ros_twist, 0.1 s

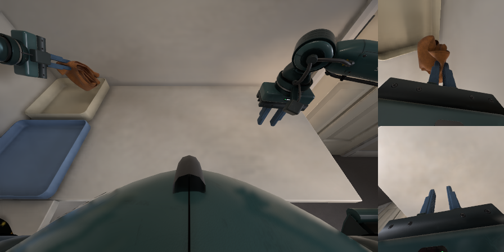R 391 -240 914, 0 0 -100, 14 99 0, 28. L 573 423 996, 73 -18 -66, 64 -15 76, 10. Base. Head 0 52. Camera 105 0 1248, 62 0 -78, 0 -100 0

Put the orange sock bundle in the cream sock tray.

right_twist: {linear: {x: 0.000, y: 0.000, z: 0.000}, angular: {x: 0.00, y: 0.00, z: 0.00}}
right_gripper: {position: 0.028}
left_twist: {linear: {x: 0.059, y: 0.124, z: -0.005}, angular: {x: 0.03, y: 0.04, z: 0.35}}
left_gripper: {position: 0.006}
cmd_vel: {linear: {x: 0.000, y: 0.000}, angular: {z: 0.00}}
head: {pan: 0.00, tilt: 0.00}
